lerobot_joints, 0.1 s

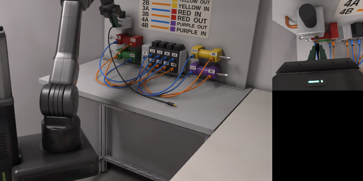R joints -63 46 36 -15 72 31, 497 602 250, 42 27 -87, 55 -84 0, 12. Torso joints 366. Base. Camera -150 -1106 565, 39 85 -36, 91 -41 4
{"j1.pos": -63.1, "j2.pos": 46.0, "j3.pos": 36.5, "j4.pos": -15.1, "j5.pos": 71.7, "j6.pos": 31.3, "grip.pos": 11, "t1.pos": 365.6, "forward.pos": 0.0, "left.pos": 0.0, "turn_left.pos": 0.0}

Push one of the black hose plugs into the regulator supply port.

{"j1.pos": -62.9, "j2.pos": 46.9, "j3.pos": 34.9, "j4.pos": -15.0, "j5.pos": 72.3, "j6.pos": 30.9, "grip.pos": 0, "t1.pos": 365.6, "forward.pos": 0.1, "left.pos": 0.1, "turn_left.pos": 0.0}
